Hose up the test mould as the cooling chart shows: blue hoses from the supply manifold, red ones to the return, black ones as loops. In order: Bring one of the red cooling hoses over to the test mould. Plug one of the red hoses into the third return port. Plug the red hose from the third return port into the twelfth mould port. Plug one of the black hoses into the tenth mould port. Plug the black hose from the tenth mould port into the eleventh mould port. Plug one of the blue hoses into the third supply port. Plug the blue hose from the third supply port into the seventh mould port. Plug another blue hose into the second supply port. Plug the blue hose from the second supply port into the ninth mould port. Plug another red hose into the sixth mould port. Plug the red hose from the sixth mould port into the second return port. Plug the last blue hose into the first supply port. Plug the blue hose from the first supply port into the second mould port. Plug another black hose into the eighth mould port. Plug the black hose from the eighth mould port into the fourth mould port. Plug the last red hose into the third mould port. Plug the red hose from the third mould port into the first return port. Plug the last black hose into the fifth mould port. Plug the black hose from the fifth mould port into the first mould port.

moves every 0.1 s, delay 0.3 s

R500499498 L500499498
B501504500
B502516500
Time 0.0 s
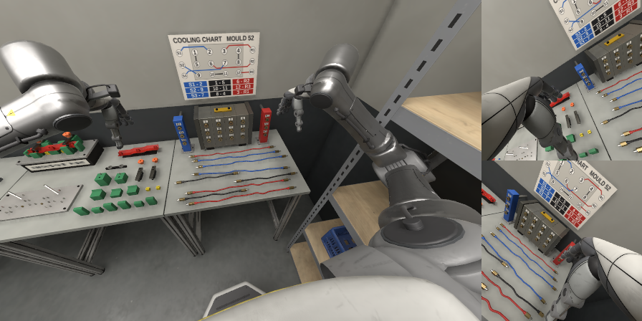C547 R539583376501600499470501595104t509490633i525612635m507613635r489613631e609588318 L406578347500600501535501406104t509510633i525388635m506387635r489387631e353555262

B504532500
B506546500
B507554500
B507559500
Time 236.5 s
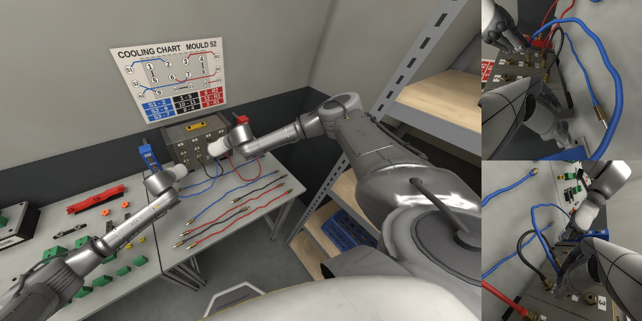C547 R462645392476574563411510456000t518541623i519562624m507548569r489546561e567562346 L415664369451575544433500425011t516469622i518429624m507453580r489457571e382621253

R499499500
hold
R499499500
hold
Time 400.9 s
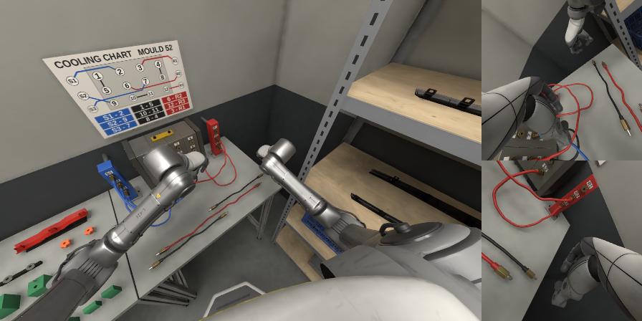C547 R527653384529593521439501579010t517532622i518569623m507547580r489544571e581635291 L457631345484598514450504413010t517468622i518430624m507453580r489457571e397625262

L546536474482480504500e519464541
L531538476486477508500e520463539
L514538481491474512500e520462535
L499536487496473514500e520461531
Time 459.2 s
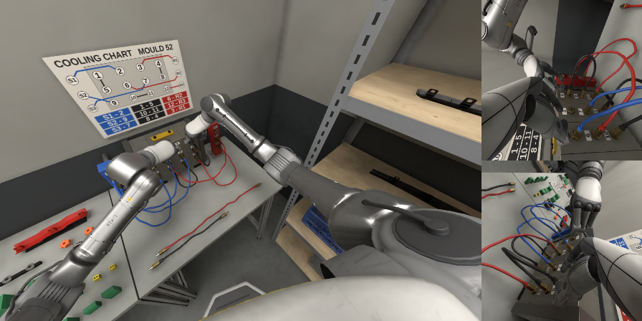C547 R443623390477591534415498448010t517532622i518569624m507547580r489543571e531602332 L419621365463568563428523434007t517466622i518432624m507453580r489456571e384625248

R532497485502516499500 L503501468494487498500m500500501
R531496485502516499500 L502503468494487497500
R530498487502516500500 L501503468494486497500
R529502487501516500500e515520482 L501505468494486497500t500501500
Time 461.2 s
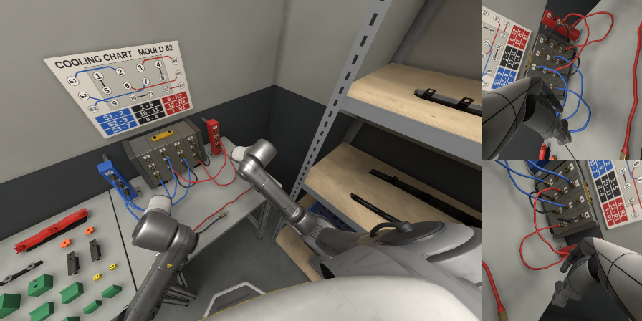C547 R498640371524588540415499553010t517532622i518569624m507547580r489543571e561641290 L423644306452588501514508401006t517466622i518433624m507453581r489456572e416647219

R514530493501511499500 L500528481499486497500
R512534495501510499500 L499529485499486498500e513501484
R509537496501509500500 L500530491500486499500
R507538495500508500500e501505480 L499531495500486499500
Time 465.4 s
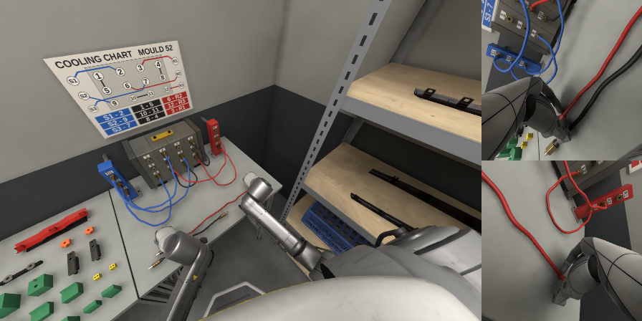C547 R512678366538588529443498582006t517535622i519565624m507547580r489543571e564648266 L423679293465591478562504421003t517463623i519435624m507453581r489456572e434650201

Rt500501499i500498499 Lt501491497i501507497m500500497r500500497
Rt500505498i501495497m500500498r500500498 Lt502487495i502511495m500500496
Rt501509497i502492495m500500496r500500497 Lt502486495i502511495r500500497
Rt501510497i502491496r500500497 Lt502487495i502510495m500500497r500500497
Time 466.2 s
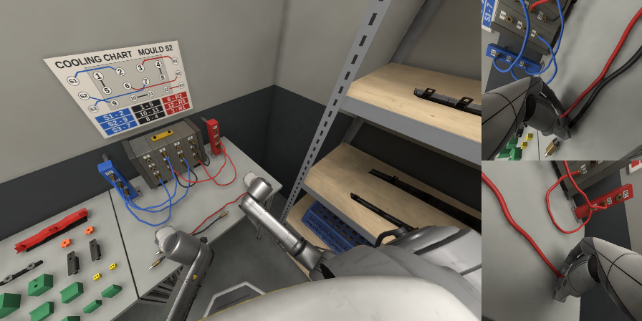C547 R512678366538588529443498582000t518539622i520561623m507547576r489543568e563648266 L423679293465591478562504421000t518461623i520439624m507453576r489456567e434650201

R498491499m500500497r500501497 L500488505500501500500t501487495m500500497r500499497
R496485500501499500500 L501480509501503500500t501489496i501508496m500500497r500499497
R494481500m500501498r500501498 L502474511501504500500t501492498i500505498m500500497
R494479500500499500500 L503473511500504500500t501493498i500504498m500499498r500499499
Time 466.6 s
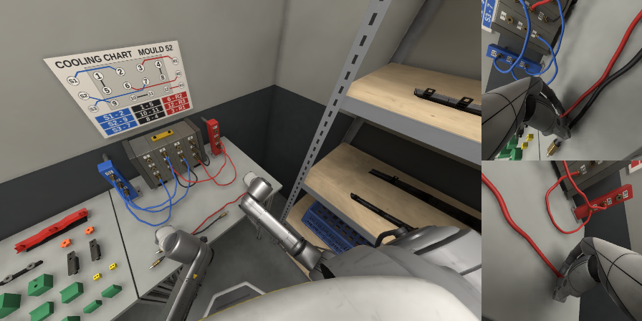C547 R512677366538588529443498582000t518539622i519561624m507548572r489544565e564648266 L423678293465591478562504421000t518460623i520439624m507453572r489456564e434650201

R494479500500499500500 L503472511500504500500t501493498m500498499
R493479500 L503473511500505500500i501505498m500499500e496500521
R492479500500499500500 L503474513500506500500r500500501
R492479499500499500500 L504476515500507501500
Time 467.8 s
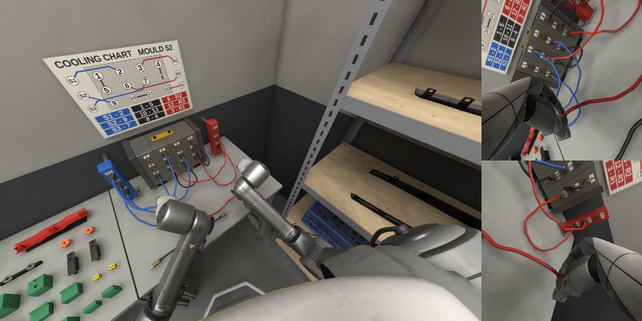C547 R505653367536587532437497578000t518539622i519561624m507549570r489545562e558646275 L428648311460591489538506408000t518460623i519438624m507452569r489454562e432649224

R495479503500496499500 L507477518500509500500
R495478503500496499500 L506477518500510501500
R495479502500496500500 L506478518501510501500
R495479503500496500500 L506480519501510501500
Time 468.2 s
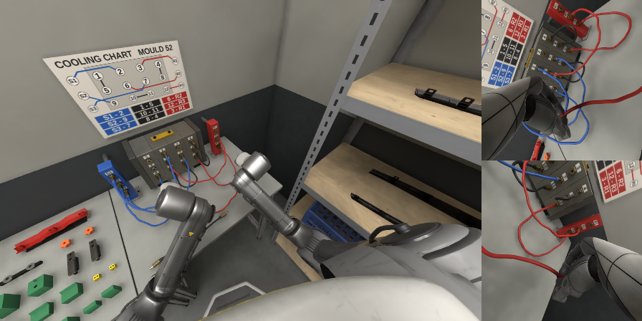C547 R503645369535587534433497574000t518539622i519561624m507549570r489545562e557645281 L430639319458590494526505404000t518460623i519438624m507452569r489454562e430647235

R496479503500496500500 L506481519501510502500i501506497m500500501
R497479504500495500500 L506482520501511502500t501492497i501507497
R497480503500495499500 L506483520501511503500t501491496i501508496m500500499r500499499
R497481503500494499500 L506483520501511503500t501492497i501507497
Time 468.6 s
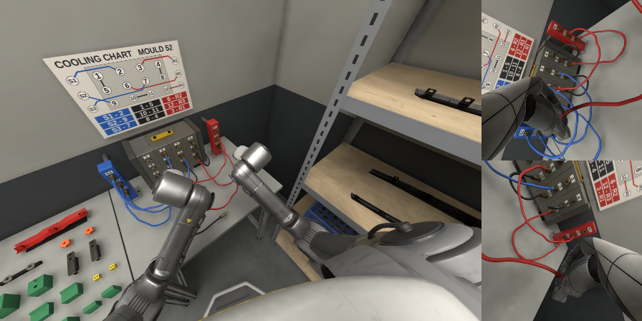C547 R501637370533587536429498570000t518539622i519561624m507549570r489545562e556642287 L433631327455590500512506401000t518460623i519438624m507452569r489454562e429644245

R497481503501492499500 L507483521501511503500t501491497i502508497m500499499
R497481504501491500500 L507484521502512502500t501490496i502509496
R498483505500492499500t501505498i501495497 L507484520502511502500t501489496i502510495r500500499e489488518
R499485504500492499500r500501500 L506485517501510502500t501488495i501511494e482486519
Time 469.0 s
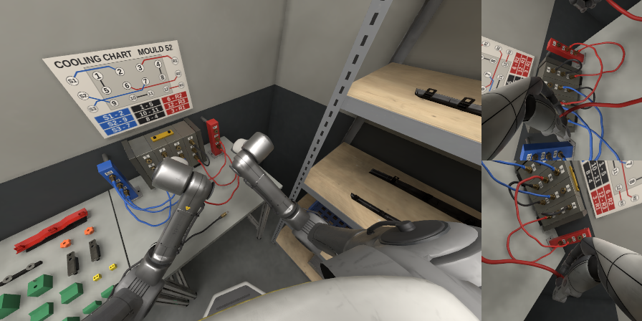C547 R500629372531587539423499564000t518539622i519561624m507549570r489545562e555639293 L435624336452587508496507400000t518460623i519438624m507452568r489453561e427640254

R498487503500493499500i501495498 L504487515501509502500t501487495e477485518
R499490502500495500500m500500499 L503490511501507501500t501487495e479488514
R499492501500496500500t500505499 L503492507501505501500t501487495e484490510
Rt500505499 Lt501489496i502510496m500500499
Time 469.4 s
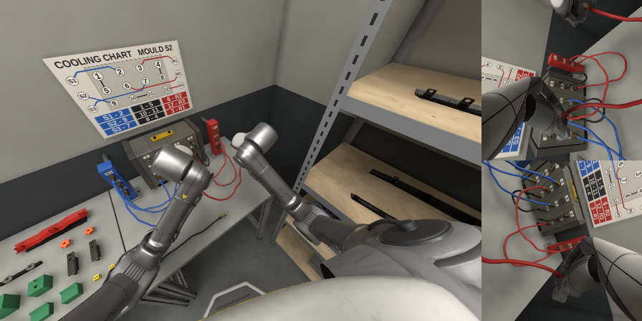C547 R499623374527586543416499554000t518539622i519561623m507549570r489546562e556636299 L438618345451585516481507402000t518460623i519439624m507451568r489453560e423635262

Lt501492497i501507497
Lt501494498i501506498m500501500
Lr500500501
Lm500500502
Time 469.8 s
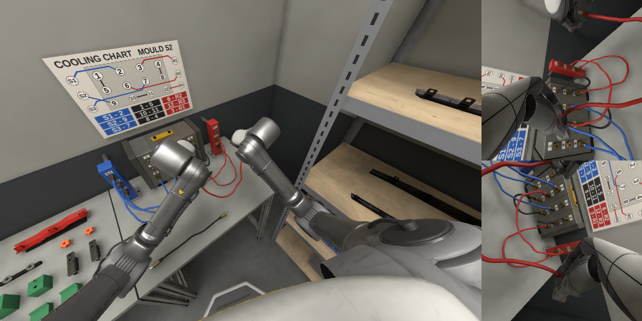C547 R498620375525586544414500551000t518539622i519561624m507549569r489546562e557634302 L439616348450585520475508403000t518460623i519439624m507451568r489453560e417630266

Lt501493497
hold
hold
hold
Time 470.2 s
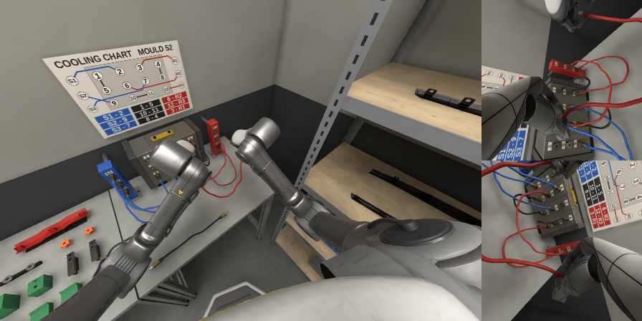C547 R498620375525586544414499551000t518539622i519561624m507549569r489546562e557634302 L439616348451585520475508403000t518460623i519438624m507452569r489453561e417631266

R499499499
R498502504500497500500
R496506513500493500500e499499502
R495510522500488500500e495499503
R493514529500483501500t501506498i501494497r500500499e491498505
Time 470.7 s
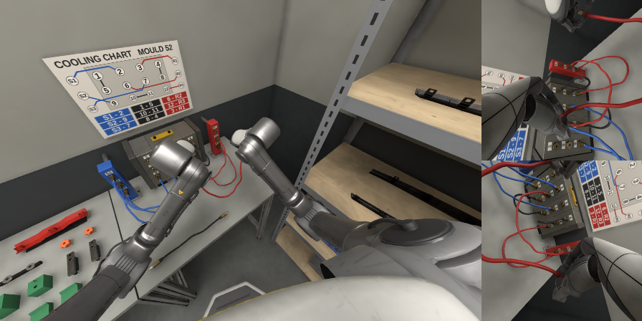C547 R498620375525586544414499551000t518539622i519561624m507549569r489546562e557634302 L439616348451585520475508403000t518460623i519438624m507451569r489453561e417631266

R491516534500479501500t501507498i501493497e489495509
R490517537500475501500t501508497i501492496m500500499e486491514
R487515537500472501500t501510497i501491496r500500499e484485521
R484514535499469502500t501511496i502490495e481479527 L500499499
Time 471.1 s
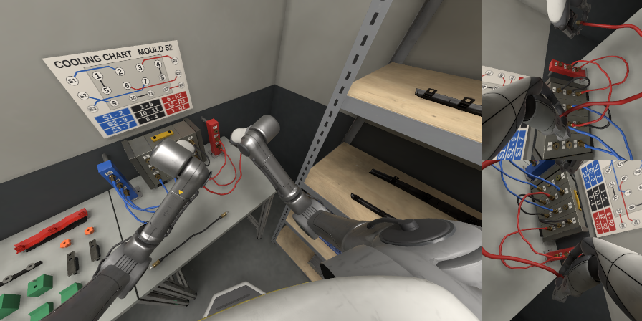C547 R496625383518586547407500536000t518539622i519561624m507549569r489546562e555634303 L439616348451585520475508403000t518460623i519438624m507451569r489453561e417631266

R480511532499468502500t501511496i502489495e479473533
R477507526500468501500t501511496e477468535
R476502520500471501500t501511496e477465534
R475498514499474501500
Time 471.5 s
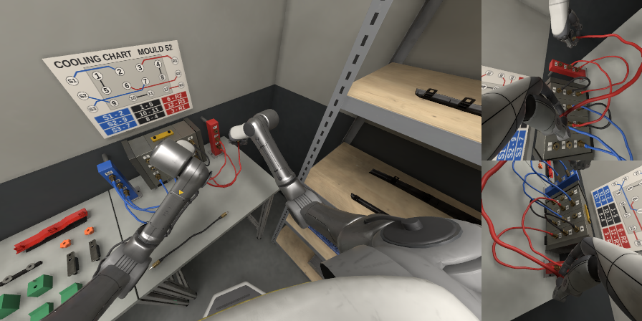C547 R490632399499587549400499499000t518539623i519561624m507549568r489546561e549628311 L439616348451585520475508403000t518460623i519438624m507451569r489453561e417631266

R476496509499478501500t501512495e478464528
R479493505500483500500
R481493502500487500500
R486494501500491500500
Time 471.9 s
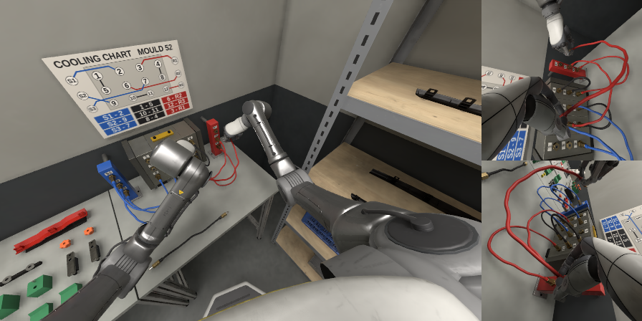C547 R480634407478588542409497458000t518539623i519560624m507549568r489546560e541615324 L439616347451585520475508403000t518460623i519438624m507451569r489453561e417631265

R492496500500494500500
R497497499
Rt501509497i502491496m500500499
Rt500506498i501494497
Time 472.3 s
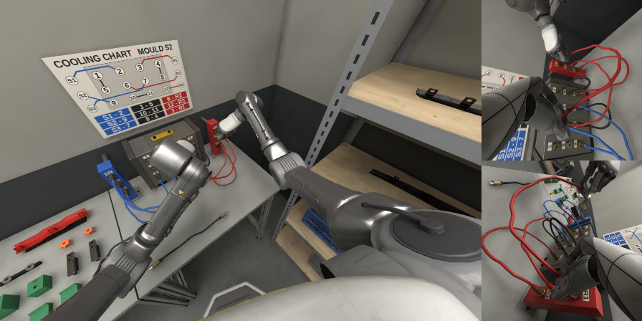C547 R472632409469588537420496441000t518539623i519560624m507549568r489546560e535604331 L439616347451585520475508403000t518460623i519438624m507451569r489453561e417631265

Rm500500501
Rr500500501
hold
hold
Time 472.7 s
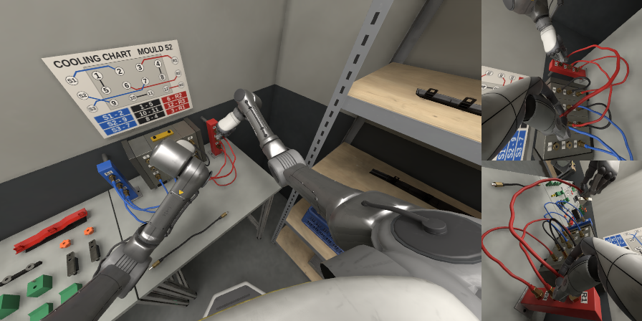C547 R471632410468588536421497439000t518539623i519560624m507549567r489546560e534603332 L439616347451585520475508403000t518460623i519438624m507451569r489453561e417631265

R500498497
hold
hold
hold
L500499503501502500500e492496502
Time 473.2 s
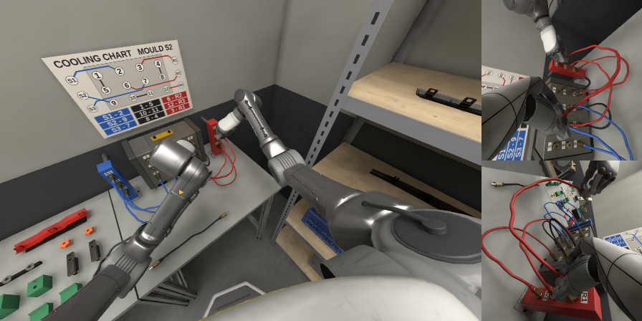C547 R471632409468588536421497439000t518539623i519560624m507549569r489546561e534603332 L439616347451585520475508403000t518460623i519438624m507451569r489453561e417630265

L501500509502505501500e485493504
L502501515503507501500e478490505
L502502519504509501500t501492497i501508496
L502502522504510501500t501491497i502509496m500500499
L503502522504510501500t501490496i502510495
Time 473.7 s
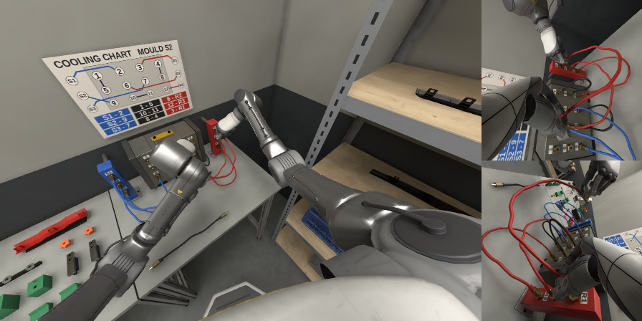C547 R471632409468588536421497439000t518539623i519560624m507549569r489546561e534603332 L439616350451584522472509404000t518460623i519438624m507451569r489453561e414629266

L504501522505510501500t501489496i502511495
L505501522505510501500t501488495i502512494m500500499r500500499
L504502522505510501500t501487495
L503502522505510502500t501487495
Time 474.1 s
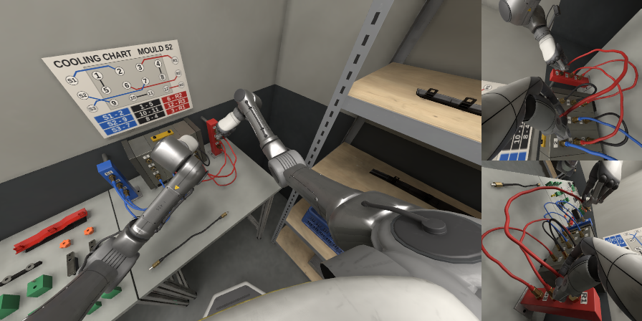C547 R471632409468588536421497439000t518539623i519560624m507549569r489546561e534603332 L440617359452582532460513409000t518460623i519438624m507451569r489453561e409626268

L503502522505510502500t501487495
L503502522505511501500
L503502521505511501500
L502502521505510501500
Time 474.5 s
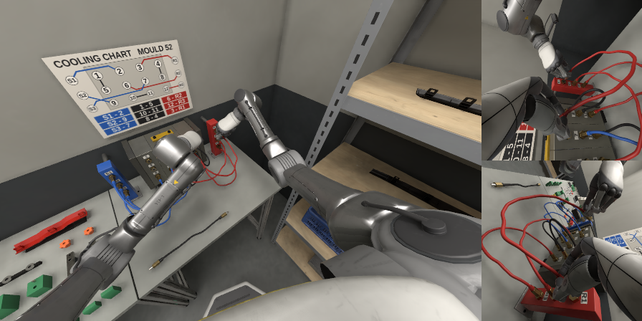C547 R471632409468588536421497439000t518539623i519560624m507549569r489546561e534603332 L442618369455578543448517416000t518459623i519439624m507451568r489453560e406624269

L503502521505510501500
L503502521504510501500
L503501520504510501500
L502501517504508501500
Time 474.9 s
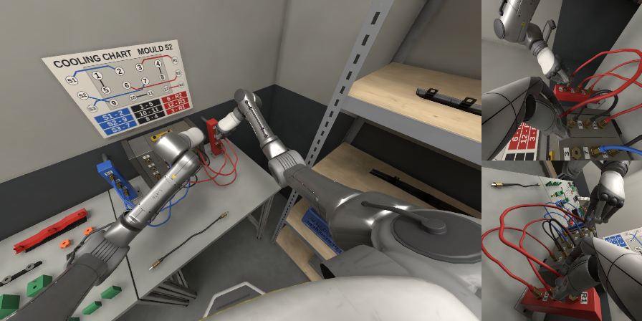C547 R471632409468588536421497439000t518539623i519560624m507549569r489546561e534603331 L443619379460574554436520426000t518459623i519439624m507451568r489453560e403621271

L501501512503506501500
L501500508502504501500
Lt501489496i502510495
L500499500501501500500t501492497i501507497
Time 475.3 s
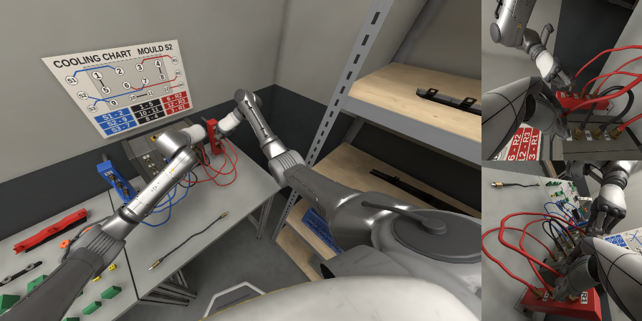C547 R471632409468588536421497439000t518539623i519560624m507549569r489546561e534603331 L444620388466571562427522435000t518459623i519439624m507451568r489453560e400618273

Lt501493497i501506497
Lm500500501r500500501
hold
hold
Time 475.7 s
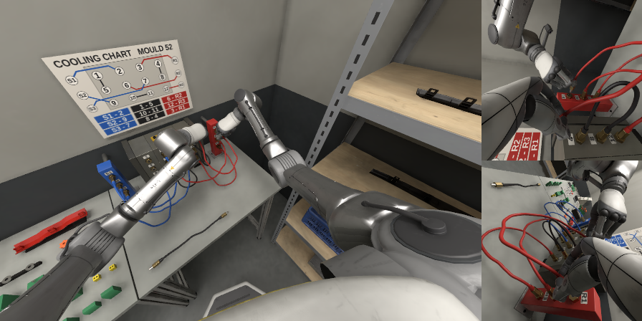C547 R472632409468588536421497439000t518539623i519560624m507549569r489546561e534603331 L445620390468569565424522438000t518459623i519439624m507451568r489453560e400616274

R499498500499501499500
R498498502497502498500
R497498503497503498500
R496497503497503498500
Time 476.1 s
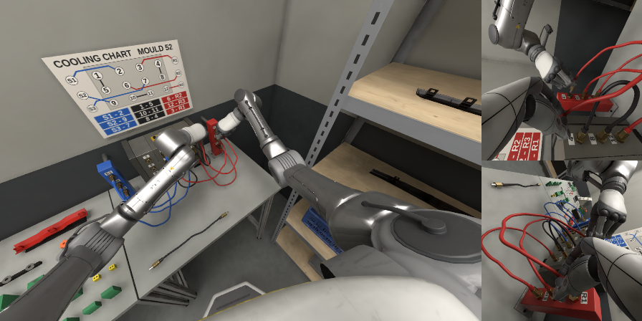C547 R472632409469588536421497439000t518539623i519560624m507549569r489546561e534603331 L445620390468569565424523439000t518460623i519438624m507451568r489453561e400617274

R497497502497503497500
R497497502498502497500
hold
R499498499500501500500
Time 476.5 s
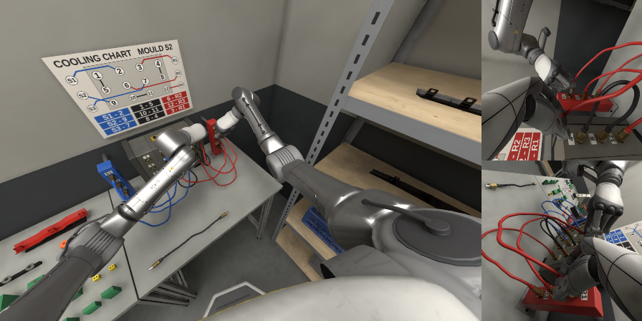C547 R470632411473590533419496442000t518539623i519560624m507549569r489546561e532599333 L445620390468569565424523439000t518460623i519438624m507451568r489453561e400617274

hold
hold
hold
R500499499
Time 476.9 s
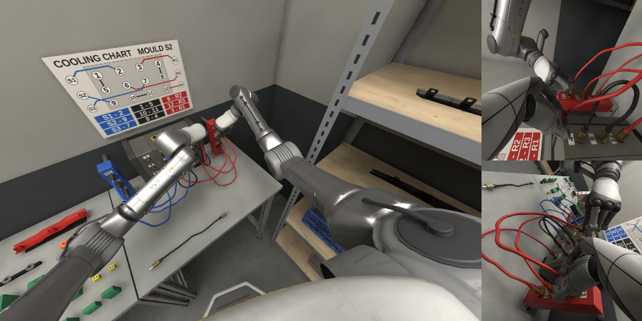C547 R470631412475591532417497444000t518539623i519560624m507549569r489546561e530597334 L445620390468569565424523439000t518460623i519438624m507451568r489453561e400617274

R500499500
R499499500
hold
hold
R500498499
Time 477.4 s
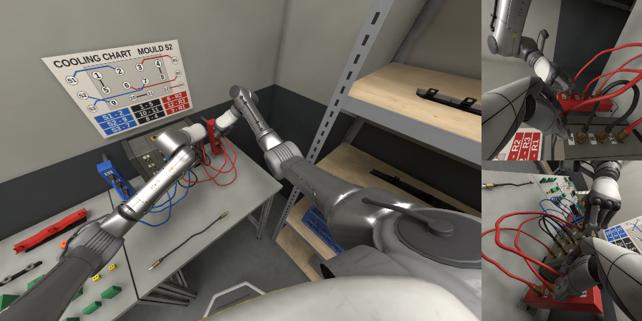C547 R470631412475591532417497444000t518539623i519560624m507549569r489546561e530596335 L445620390468569565424523439000t518460623i519438624m507451568r489453561e400617274

hold
R499498499
R499499499
R498499500
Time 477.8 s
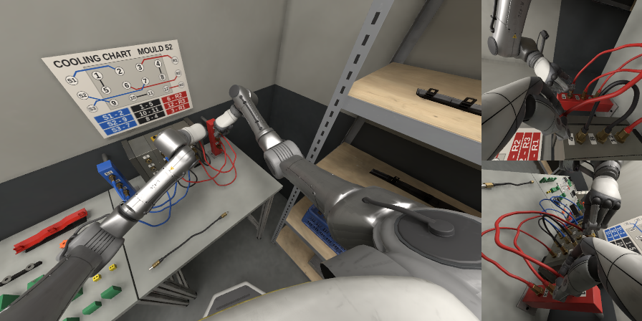C547 R469631413475591532417497444000t518539623i519560624m507549569r489546561e530596335 L445620390468569565424523439000t518460623i519438624m507451568r489453561e400617274

R499499500
R499499500
R498499500500500500500
R498498501
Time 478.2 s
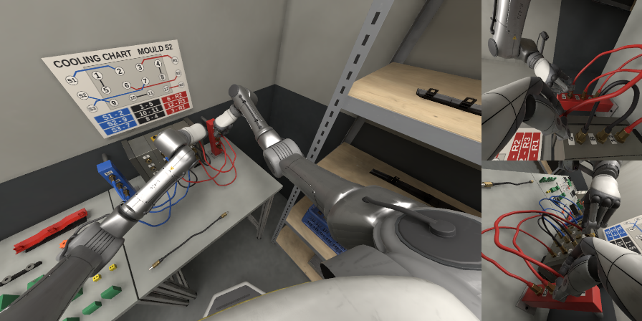C547 R469632413475591532417497444000t518539623i519560624m507549569r489546561e529595335 L445620390468569565424523439000t518460623i519438624m507451568r489453561e400617274

R500499498t501507498i502493497
R501499497t501509497i502492496r500500499
Rt501509497m500500499
Rt501508497
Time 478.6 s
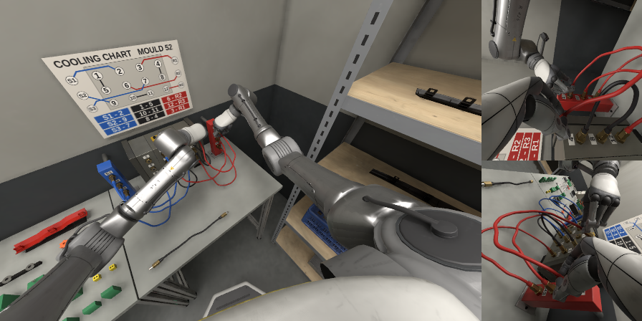C547 R468631414475592531417497444000t518539623i519560624m507549569r489546561e528593336 L445620391468569565424523439000t518460623i519438624m507451568r489453561e400617274

Rt501508497
hold
Rt501508497
Rt500506498i500494498
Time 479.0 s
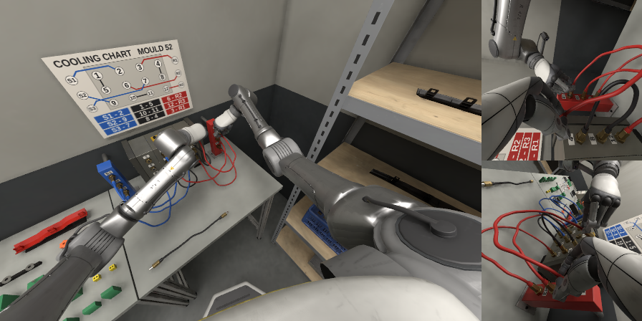C547 R469632414475591532417497444000t518539623i520560624m507549568r489546560e529594336 L445620390468569565424523439000t518460623i519438624m507451568r489453561e400617274

R500498498m500500501
R499498499r500500501
Ri501494497
R498499499i501493497
R498499500t501508497i502492496
Rt501509497i502491496r500500499
R498498501t501510496i502490495m500500499
